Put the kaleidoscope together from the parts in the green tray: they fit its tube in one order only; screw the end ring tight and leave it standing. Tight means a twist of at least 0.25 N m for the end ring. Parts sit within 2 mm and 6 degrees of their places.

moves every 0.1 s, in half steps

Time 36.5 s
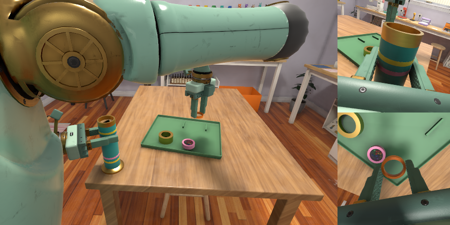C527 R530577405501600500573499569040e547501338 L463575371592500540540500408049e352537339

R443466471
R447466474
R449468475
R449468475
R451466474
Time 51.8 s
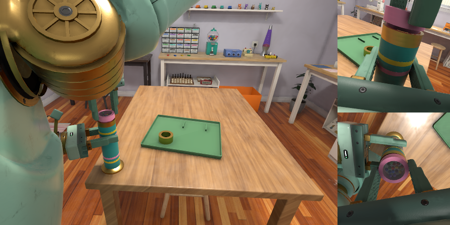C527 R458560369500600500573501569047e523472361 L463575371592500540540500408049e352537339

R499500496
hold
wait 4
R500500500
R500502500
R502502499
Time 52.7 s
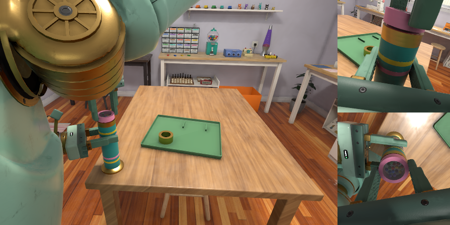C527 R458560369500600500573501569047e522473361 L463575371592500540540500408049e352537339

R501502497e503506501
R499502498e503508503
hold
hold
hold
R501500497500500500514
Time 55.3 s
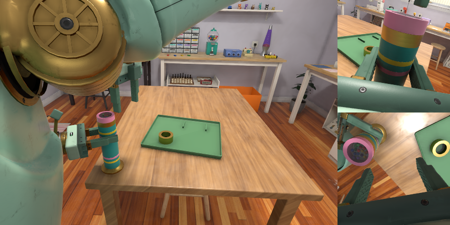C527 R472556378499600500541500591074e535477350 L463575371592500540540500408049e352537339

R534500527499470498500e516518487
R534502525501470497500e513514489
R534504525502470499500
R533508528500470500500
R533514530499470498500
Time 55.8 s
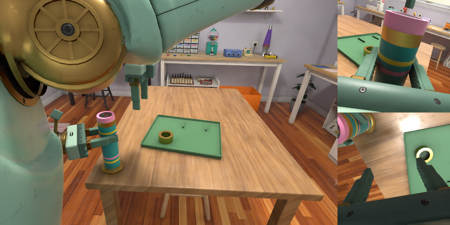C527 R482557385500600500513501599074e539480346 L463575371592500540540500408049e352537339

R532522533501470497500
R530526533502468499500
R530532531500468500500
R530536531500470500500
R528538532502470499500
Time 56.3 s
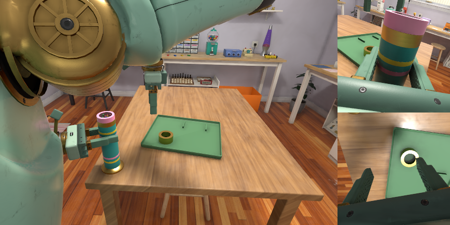C527 R490566395500600500483500599074e538482348 L463575371592500540540500408049e352537339

R527538530502468499500
R524540527502468499500
R522542524500470500500
R521544520500470500500
R520544518502470499500
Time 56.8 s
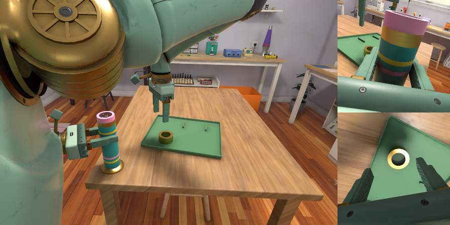C527 R496577401500600499457501590074e535485353 L463575371592500540540500408049e352537339

R519550516503472501500
R518556514501472502500
R516556513500474500500
R512550508502478499500
R509540505502482499500
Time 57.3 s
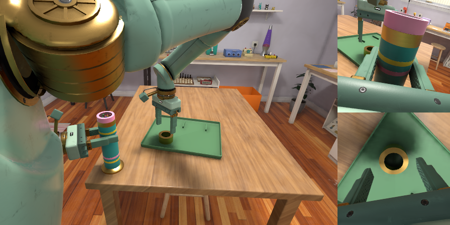C527 R500593405500600500435500576074e532490359 L463575371592500540540500408049e352537339

R505528502500488500500
R503514501501494502500
hold
R502498499502500499500
R500498500
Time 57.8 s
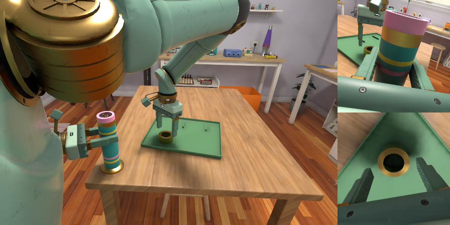C527 R501596406500600500431500573074e531492361 L463575371592500540540500408049e352537339

hold
R499500498
R499502498
R499504498500500500496
R497510499
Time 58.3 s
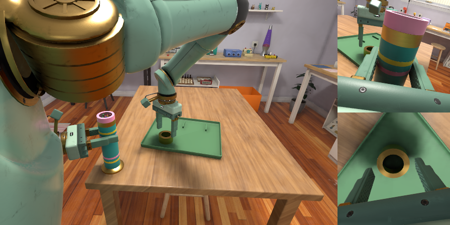C527 R501596406500600500431500573070e530492361 L463575371592500540540500408049e352537339

R497514497500500500497
R497518497
R497520499500500500497
R500518500
R500514500e501516502
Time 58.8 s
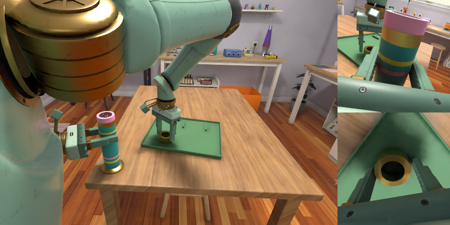C527 R500602405500600500431500573064e528495364 L463575371592500540540500408049e352537339

R501510497e504512499
R501508497e500502500
R499504498e500502500
hold
hold
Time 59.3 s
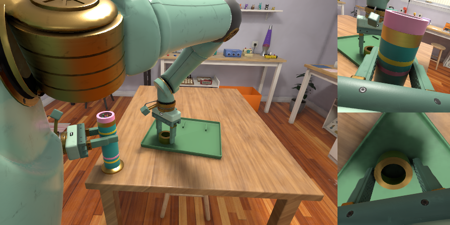C527 R500604405500600500431500573064e529496364 L463575371592500540540500408049e352537339

R502498499500500500496
hold
R500498500500500500494
hold
R499500498500500500494
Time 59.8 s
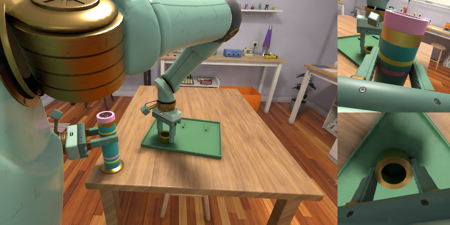C527 R501604405500600500431500573056e529496364 L463575371592500540540500408049e352537339

hold
hold
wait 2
R500490500
R500478500
R499468498
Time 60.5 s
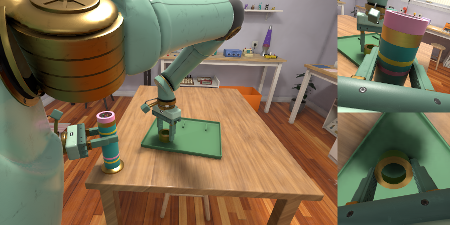C527 R501601405500600500431500573056e529495363 L463575371592500540540500408049e352537339

R500460496
R499454496500496500500
R496450495500492500500
R493448494500488500500
R490448491500480500500
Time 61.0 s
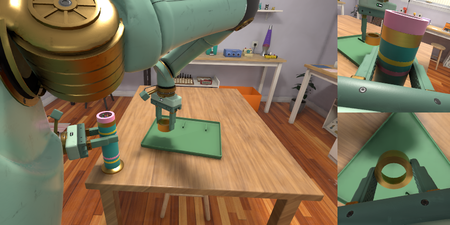C527 R500588404500600501426499567056e534490357 L463575371592500540540500408049e352537339

R487448488499474498500
R484450487499470498500
R481450484498468501500
R482452481498466501500
R482456481500466500500
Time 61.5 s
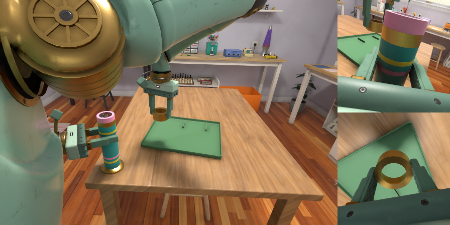C527 R495574400500600501409499542056e536484352 L463575371592500540540500408049e352537339

R480460482499468498500
R480462482499472498500
R480464482500474500500
R479468480498474501500e503490490
R477468479498474501500
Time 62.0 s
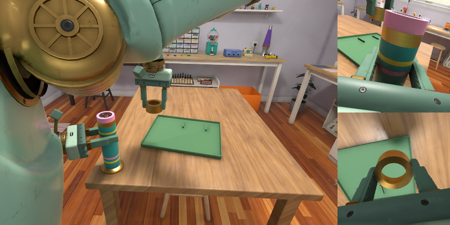C527 R490565395500600500401500517056e536479349 L463575371592500540540500408049e352537339

R476468477500476500500
R474466478500476500500
R474468478500474500500
R472470477500474500500
R471472475498474501500
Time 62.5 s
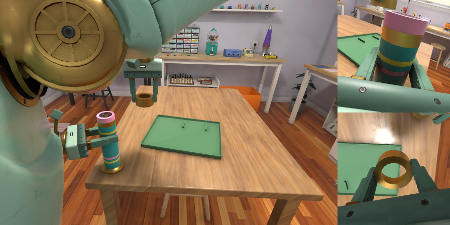C527 R483556389500600501400500492056e535474347 L463575371592500540540500408049e352537339

R471474475498474501500
R471478475500474500500
R471482475500474500500
R469488476500474500500
R468492474500474500500
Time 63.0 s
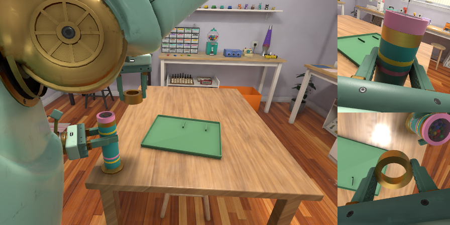C527 R474552382500600500405501468056e532469348 L463575371592500540540500408049e352537339

R467494470500472500500
R466496468499472503500
R461498466499470503500
R458502463501468502500
R457504461500468500500
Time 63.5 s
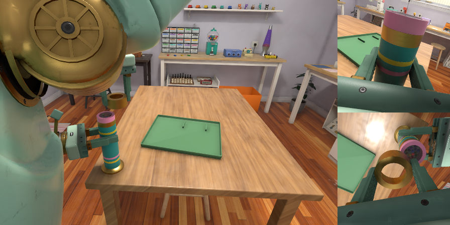C527 R464552373500600501418500442056e526465352 L463575371592500540540500408049e352537339

R462506463498472501500
R470508473499480503500
R481510484499488503500
R492512490
R499514496500498500500
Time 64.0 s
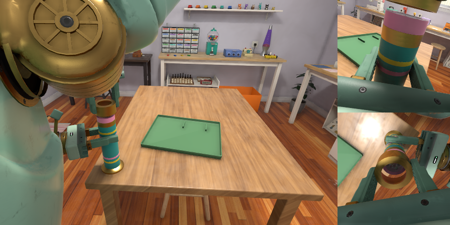C527 R459555368499600499427499432056e520463356 L463575371592500540540500408049e352537339

R500510500
R500502500
hold
hold
R499500498
R497502499
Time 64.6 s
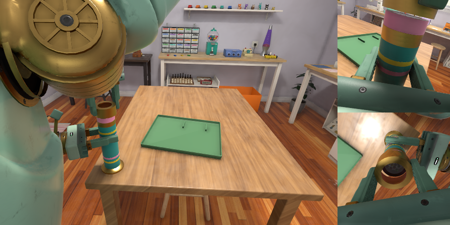C527 R458556368499600500427499431056e520464357 L463575371592500540540500408049e352537339

R497502499
R497502499
R497504499
R499504498
R499502498
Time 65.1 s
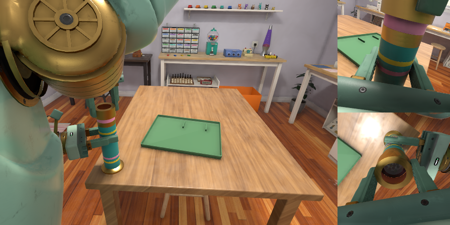C527 R458557368499600500427499431056e519464358 L463575371592500540540500408049e352537339

R499504498
R499504498
R499504498
R499506498
R499506498
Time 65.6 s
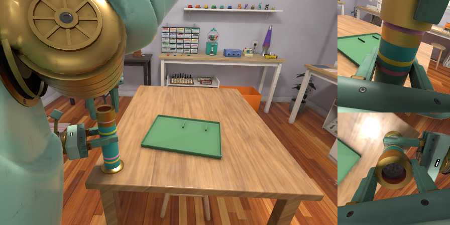C527 R458559368499600500427499431056e518464359 L463575371592500540540500408049e352537339

R499504498
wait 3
R500500500
hold
R502502499
hold
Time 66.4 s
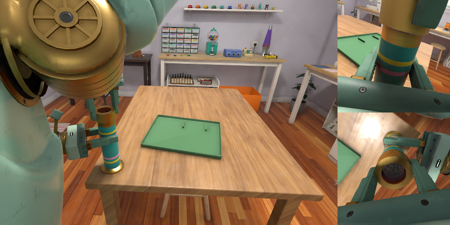C527 R458560368499600500427499431056e518465360 L463575371592500540540500408049e352537339

R502502499
R502502499
hold
hold
R500500500
R500502500
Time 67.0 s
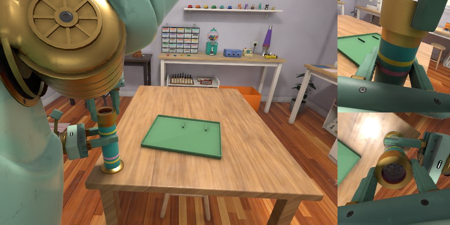C527 R458560368499600500427499431056e518465360 L463575371592500540540500408049e352537339

hold
hold
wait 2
R499500498
R499502498e503506503
hold
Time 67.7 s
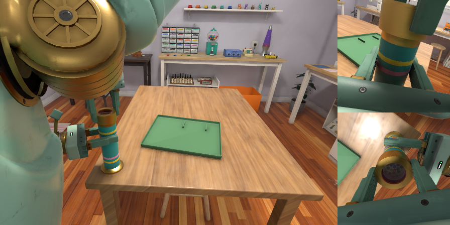C527 R458561368499600500427499431056e518466360 L463575371592500540540500408049e352537339

R499500498
R499500498
hold
hold
hold
R499498498500516500500
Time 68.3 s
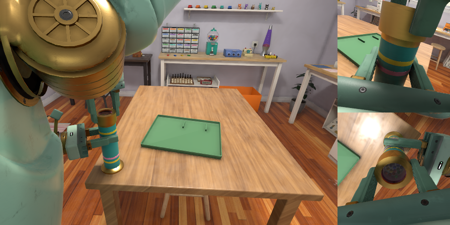C527 R458561368499600500427499431056e518466360 L463575371592499540540500408049e352537339

R499498498500532500500
R500498500500536500500
R500498500500536500500
R502498499500536500500
R501498497500536500500
